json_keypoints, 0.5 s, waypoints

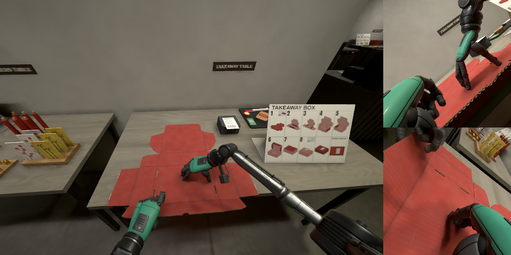R 443 -62 798, 1 3 -100, 18 98 3, 96, tips 15 -12 123, 21 106 124, 3 106 125, -13 107 122, -28 104 102. L 326 81 830, 54 -20 -81, -76 28 -58, 20, tips 16 -22 107, 17 -71 108, 6 -44 74, -10 -40 66, -22 -39 60. Base. Head -5 35. Camera 117 -7 1367, 77 -7 -63, -9 -100 1
{"right": {"points": [441.7, -64.8, 918.1, 432.3, -118.6, 796.5, 453.6, -4.6, 799.8], "thumb": [15.2, -12.3, 123.0], "index": [21.0, 105.9, 124.2], "middle": [3.4, 106.2, 125.4], "ring": [-12.5, 106.7, 121.6], "little": [-28.1, 104.4, 102.2]}, "left": {"points": [260.6, 105.2, 928.1, 310.6, 86.6, 818.7, 341.5, 75.1, 842.2], "thumb": [16.4, -21.7, 106.7], "index": [16.8, -70.8, 107.9], "middle": [6.2, -43.6, 74.2], "ring": [-9.9, -40.0, 66.1], "little": [-21.7, -39.0, 59.9]}, "base": [0.0, 0.0, 0.000], "head": [-0.086, 0.612]}

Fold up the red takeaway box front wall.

{"right": {"points": [441.2, -64.9, 908.2, 430.7, -119.8, 787.2, 452.0, -5.8, 789.3], "thumb": [15.2, -9.9, 123.2], "index": [21.1, 105.6, 124.2], "middle": [3.4, 109.2, 125.5], "ring": [-12.6, 106.7, 121.6], "little": [-28.2, 104.3, 102.2]}, "left": {"points": [268.3, 105.5, 935.4, 323.8, 84.9, 830.3, 342.7, 77.9, 844.5], "thumb": [17.6, -27.1, 103.9], "index": [16.7, -70.2, 107.4], "middle": [6.2, -43.6, 73.6], "ring": [-10.0, -40.1, 65.4], "little": [-21.5, -39.0, 59.9]}, "base": [0.0, 0.1, 0.000]}
